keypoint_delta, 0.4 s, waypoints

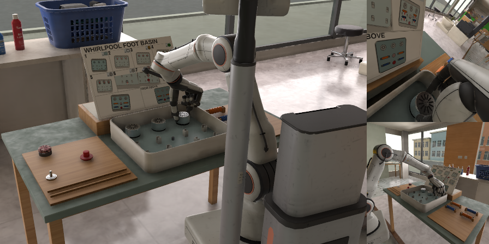R 10 701 1600, 1 100 3, 63 -3 78, 32, tips 21 29 177, 22 102 178, 9 64 89, -14 60 80, -31 59 72. Base. Camera 754, 1 42 91, 100 -2 0

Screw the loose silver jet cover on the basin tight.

R496500503503500527509501462t502519496i502483496m500500500r500500500l501500500
